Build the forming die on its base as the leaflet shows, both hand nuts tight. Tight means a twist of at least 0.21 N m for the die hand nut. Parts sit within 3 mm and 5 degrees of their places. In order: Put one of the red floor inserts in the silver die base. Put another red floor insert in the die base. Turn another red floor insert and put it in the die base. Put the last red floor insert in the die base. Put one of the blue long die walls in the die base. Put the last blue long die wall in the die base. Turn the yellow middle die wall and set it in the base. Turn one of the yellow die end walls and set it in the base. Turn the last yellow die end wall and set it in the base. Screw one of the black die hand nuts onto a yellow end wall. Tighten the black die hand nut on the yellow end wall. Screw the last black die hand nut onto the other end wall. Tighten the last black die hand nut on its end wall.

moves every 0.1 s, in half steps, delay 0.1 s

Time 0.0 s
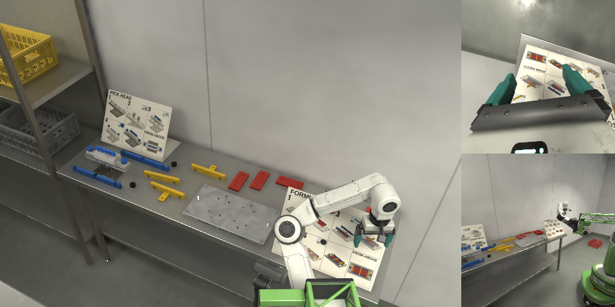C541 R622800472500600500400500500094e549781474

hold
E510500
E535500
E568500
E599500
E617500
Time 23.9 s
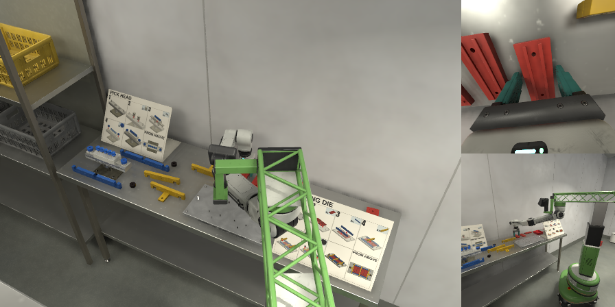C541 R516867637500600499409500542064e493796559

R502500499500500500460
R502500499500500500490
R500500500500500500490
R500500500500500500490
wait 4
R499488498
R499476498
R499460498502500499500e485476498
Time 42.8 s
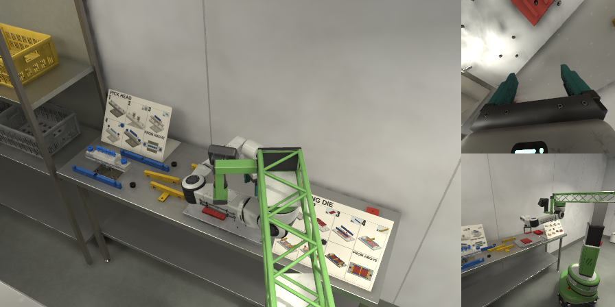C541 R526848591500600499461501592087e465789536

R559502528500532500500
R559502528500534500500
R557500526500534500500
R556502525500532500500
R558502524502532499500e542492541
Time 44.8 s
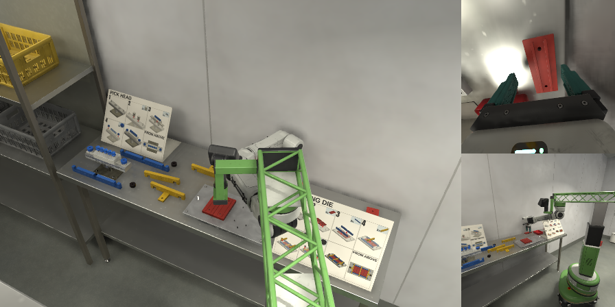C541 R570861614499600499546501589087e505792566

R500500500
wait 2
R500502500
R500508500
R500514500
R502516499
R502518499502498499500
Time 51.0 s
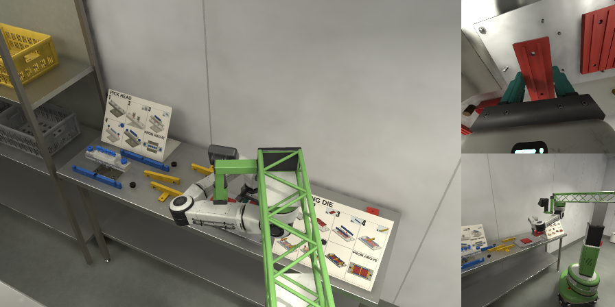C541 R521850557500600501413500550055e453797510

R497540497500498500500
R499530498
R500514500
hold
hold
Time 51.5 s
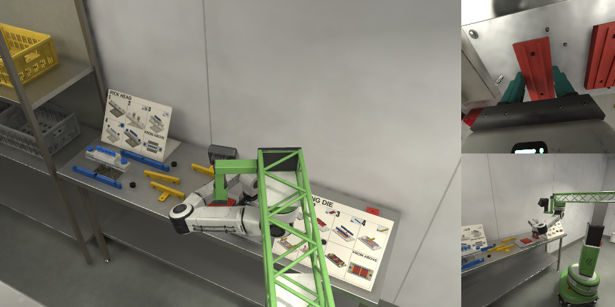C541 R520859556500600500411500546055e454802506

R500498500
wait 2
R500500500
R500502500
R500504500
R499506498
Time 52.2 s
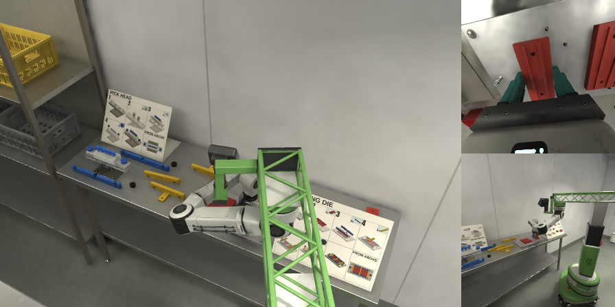C541 R520859556500600500411500546055e454802506

R499508498
R499508498498500499500
R500506500
R502504499500500500500
hold
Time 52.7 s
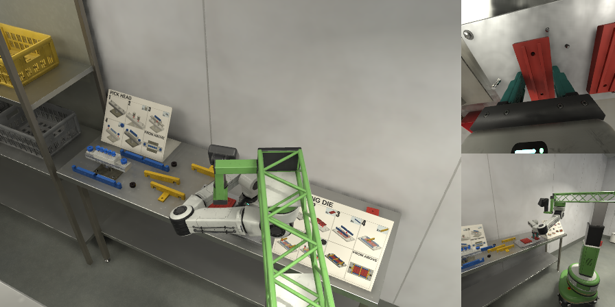C541 R520862556501600499411501546055e454803506

hold
hold
R500500500499500498514
hold
hold
hold
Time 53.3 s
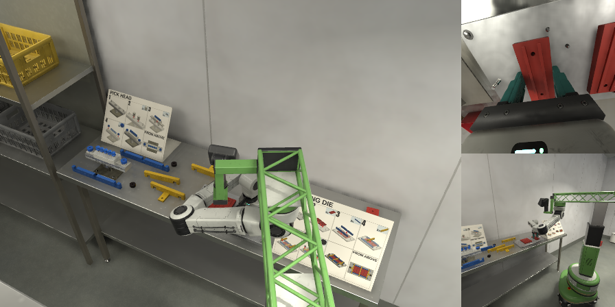C541 R520862556501600499411501546055e454803506

hold
hold
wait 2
R500496500e499490502
R500488500e499480502
R500474500e498470501
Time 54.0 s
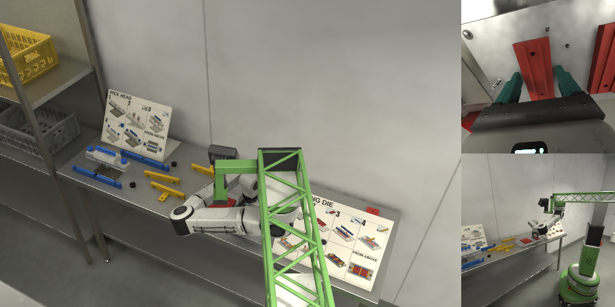C541 R520862556501600499411501546069e454803506

R500460500e500462500
R500450500e500454500
R500444500e498450501
R499450498e498454501
R499458498e500460500
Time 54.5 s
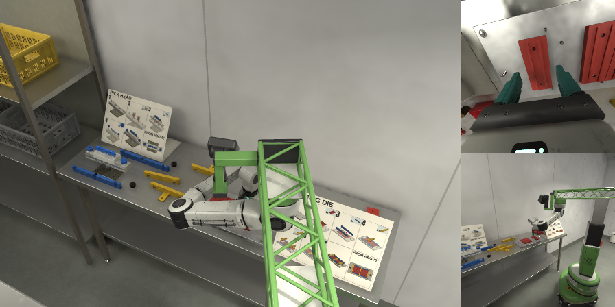C541 R520851556501600500411501546069e453792506

R500462500e500462500
R502462499e500462500
R502462499e500462500
R500460500e500460500
R500458500e500460500
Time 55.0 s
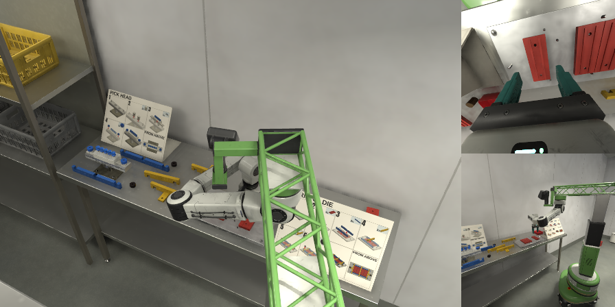C541 R520840556501600499411501546069e453782506

R500458500e500460500
R500460500e500460500
R500462500e500460500
R499468498e501464498
R500478500e501472498
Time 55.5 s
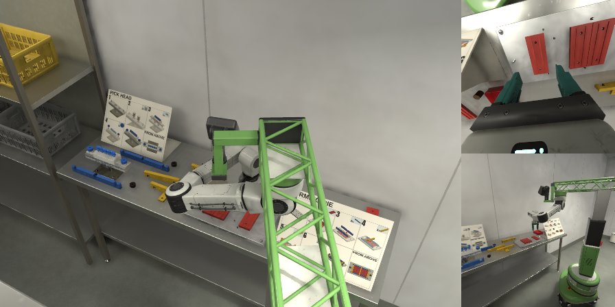C541 R520830556501600499411501546069e453771506

R500492500
hold
hold
hold
hold
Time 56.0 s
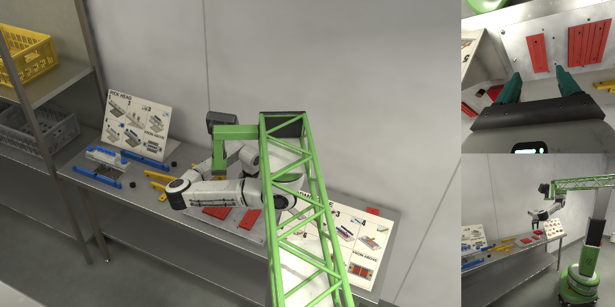C541 R520827556501600499411501546069e454768506

R506498509
R515498519
R523500533
R528500544
R533500555
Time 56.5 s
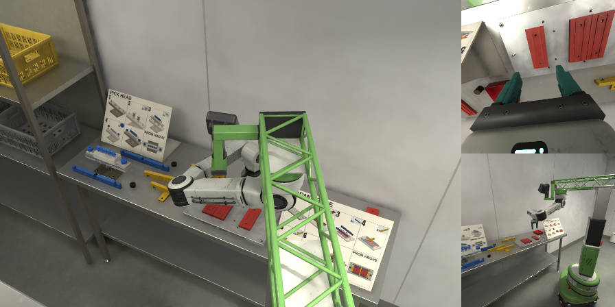C541 R523827561501600499411501546069e456769511

R542500564
R548500572502500501500
R551500576
R553500577e552494579
R556500578
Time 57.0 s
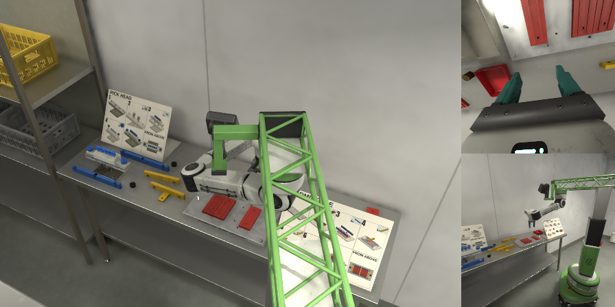C541 R535827579500600500411500546069e466770530

R563500572
R571500564
R580500551
R585502540502498499500e572496560
R590504522
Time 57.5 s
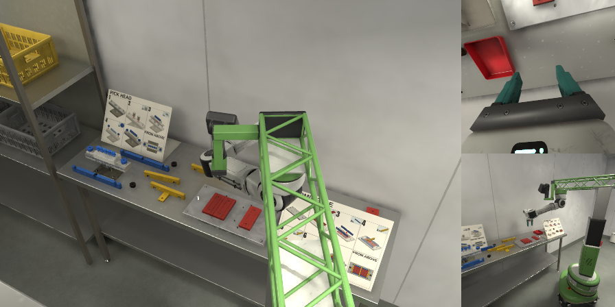C541 R553828595500600500411500546069e483769549

R593504507502498499500
R595504492500498500500
R592502480500496500500
R589502468e561504527
R587504463502498499500e560504524
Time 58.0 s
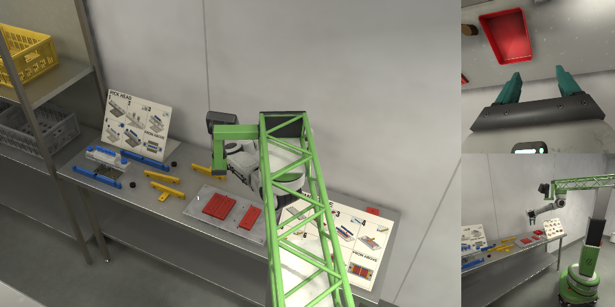C541 R578829595500600500410500543069e501771560

R586504459500498500500e561506521
R586502459500498500500
R586502459500498500500
R588502456500496500500
R586504457
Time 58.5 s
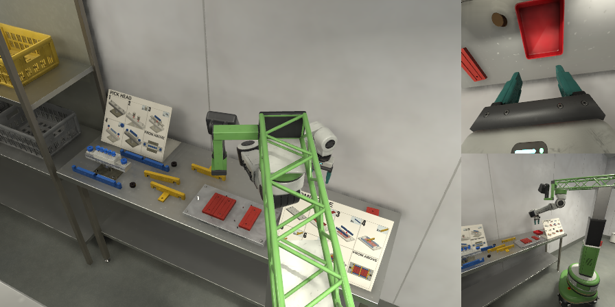C541 R601830584500600500409500542069e518772565

R584502459e573502510
R586502459499498498500e576498507
R588504458499496498500e580498504
R588506458
R586506457502498499500
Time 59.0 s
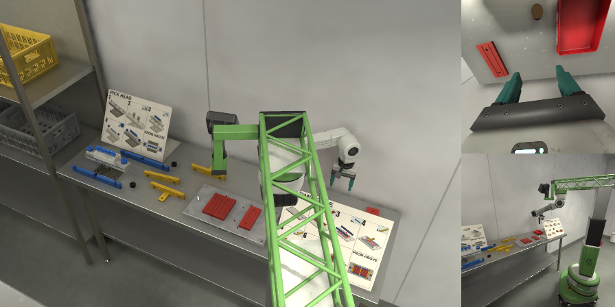C541 R624831573500600500408500539069e539773567

R586502457502498499500
R586502457500498500500
R586504459500498500500
R584506459499498498500e582492481
R577514463501498498500
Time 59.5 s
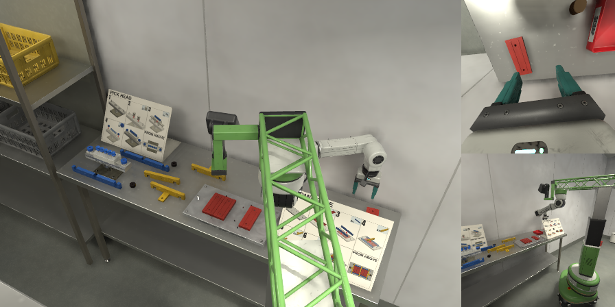C541 R646832561499600500407500537069e562774564

R566526468502498499500
R542540479500498500500
R518546491
R504540501
R502530499
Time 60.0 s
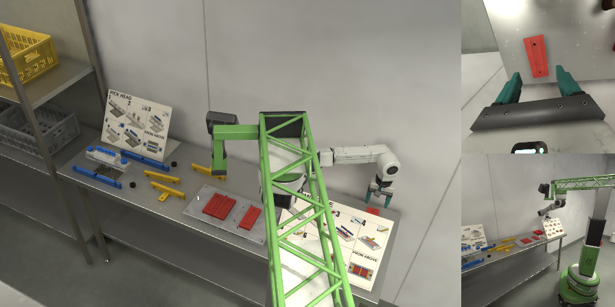C541 R658841556500600500407500536069e576775557

R500516500
hold
hold
hold
Re501492504
Re503476510
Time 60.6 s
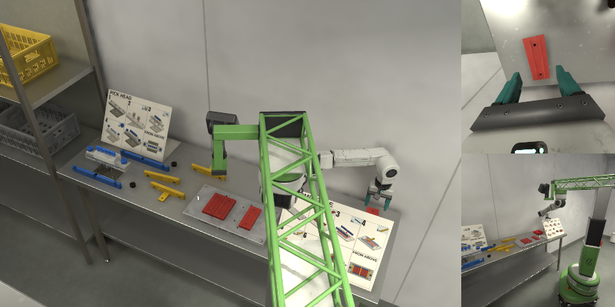C541 R658844556500600500407500536069e576777557

Re506462515
R500500500e508454516
Re510452516
Re514450513
Re511454510
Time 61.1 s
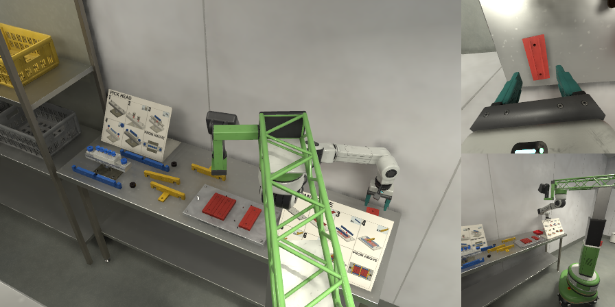C541 R658844556500600500407500536069e578768560

Re514452507
Re514460505
hold
hold
hold
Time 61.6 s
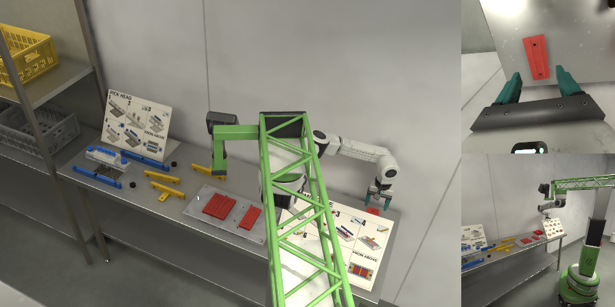C541 R658844556500600500407500536069e581758561

R500504500
R500512500
R500520500
R500524500
R502530499
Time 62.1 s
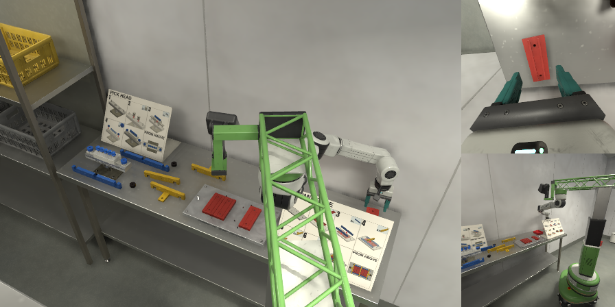C541 R658847556500600500407500536069e581759561

R502536499
R500542500
R501544502
R500544500499500498500
R500538500e506518490
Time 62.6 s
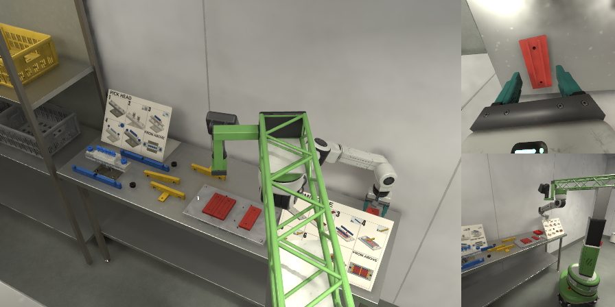C541 R659857556500600500407500536069e583766558

R499532498
R502526499
R500520500
R501514502
R500506500
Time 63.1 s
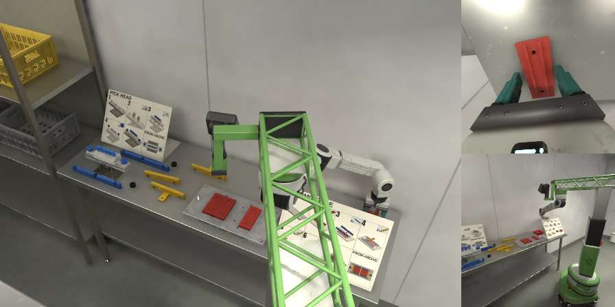C541 R659865556500600500407501536069e584771555

hold
hold
hold
R500500500500498500460
R500500500500500500460
R500500500500500500460
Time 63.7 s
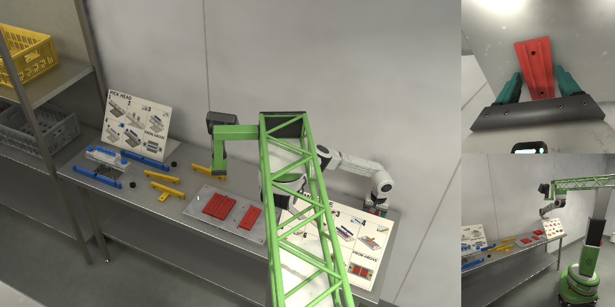C541 R659866556501600500407501535069e584771555

hold
R500498500500500500460
R500498500500500500460
R500498500500500500490
R500498500500500500490
R500498500500500500490
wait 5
R499488498
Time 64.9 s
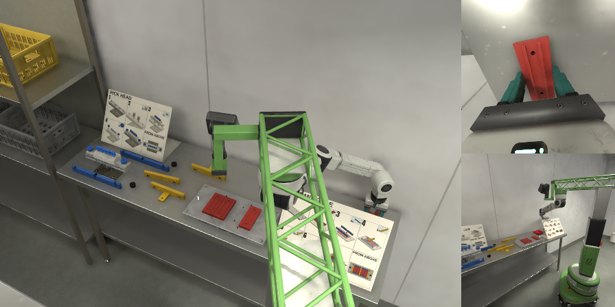C541 R659866556501600500407501536055e584771555

R499474498
R500458500
R500446500
R500432500e493454520
R497420503
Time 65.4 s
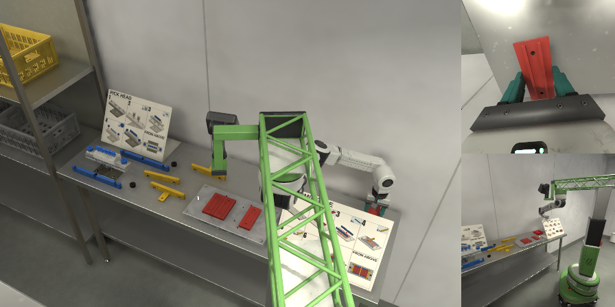C541 R659855556501600500407501536055e582764559

R482416509
R467420515500500500500
R445440525
R428462533500502500500e431466535
R418482540
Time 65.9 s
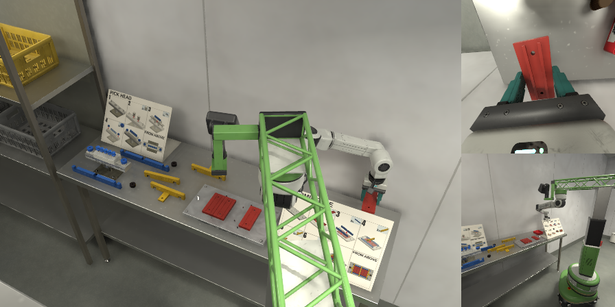C541 R650839560501600500407501536055e573755566

R414492541500502500500
R413500539499502502500
R416500541e419490515
R416498541500502500500e423488512
R414498541500504500500e420488509
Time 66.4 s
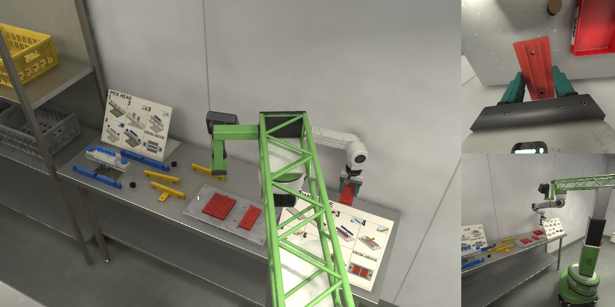C541 R628838571501600500407501537055e552751572

R414498541e420492504
R416498541500502500500e421492500
R416500541e425490497
R416500541500502500500
R416498541
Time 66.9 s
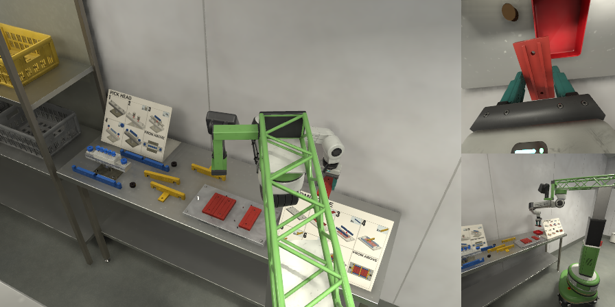C541 R605838582501600500408501540055e530749573

R416496541501502502500
R414498541e434488486
R414498541500502500500e436490484
R413498539500502500500e437492481
R413498537500504500500e436496478
